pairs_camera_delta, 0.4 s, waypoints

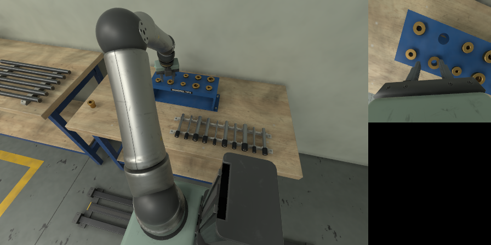R -87 -233 879, -5 37 93, 98 -17 12, 47. Base. Camera 727, 0 -60 -80

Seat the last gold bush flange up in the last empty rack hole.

position x=-160 y=+18 z=-7 rotation rx=+0.0 ry=-2.3 rz=-3.1 grip=+4
